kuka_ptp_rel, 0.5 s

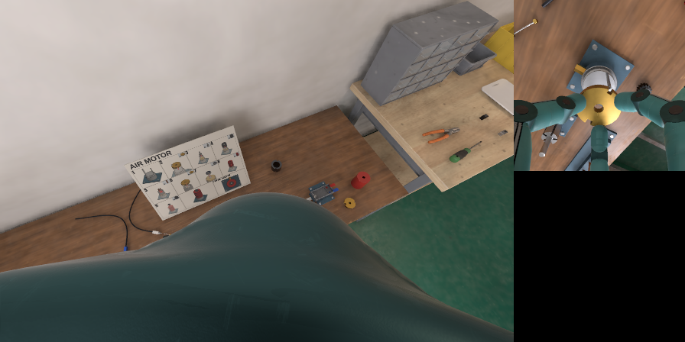R joints -102 3 91 -37 -79 -109, 75 347 119, 0 0 -100, -83 -56 0, 34, tips 0 -24 151, 23 13 151, -22 13 151. Torso joints 835. Base. Camera 91 9 948, 44 6 -90, 14 -99 0

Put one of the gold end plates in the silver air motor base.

PTP_REL {A1 -0.05, A2 0.04, A3 -0.91, A4 -0.07, A5 0.81, A6 0.38}
GRIP(19.1)
